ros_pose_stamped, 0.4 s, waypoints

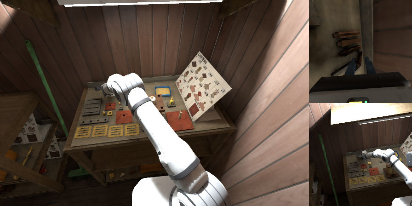R 818 366 64, 80 3 -59, 59 3 80, 28. Head -6 46. Camera 4 142 722, 69 -7 -72, -10 -100 0
pose: {position: {x: 0.8184, y: 0.3658, z: 0.0640}, orientation: {x: 0.619, y: 0.644, z: 0.323, w: 0.314}}
gripper: {position: 0.0276}
head: {pan: -0.097, tilt: 0.809}

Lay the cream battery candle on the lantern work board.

pose: {position: {x: 0.8185, y: 0.3657, z: 0.0642}, orientation: {x: 0.621, y: 0.645, z: 0.320, w: 0.309}}
gripper: {position: 0.0516}
head: {pan: -0.096, tilt: 0.797}
